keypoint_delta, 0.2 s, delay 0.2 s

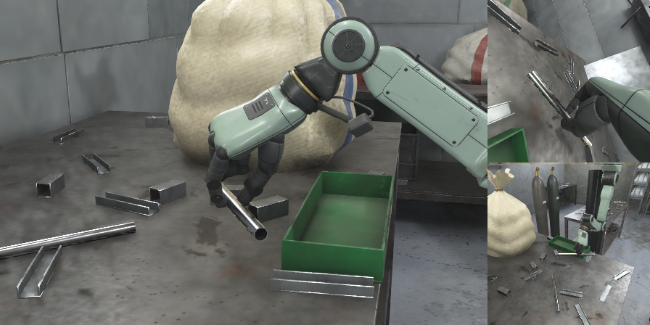R -13 269 803, -16 91 37, -95 -5 -30, 1, tips 20 46 148, 21 78 150, 8 54 76, -14 52 68. Camera 373, 0 26 96, 100 1 0

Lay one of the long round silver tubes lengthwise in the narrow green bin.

R565500549513500501520499513t502517494i503483495m500500500r500500500
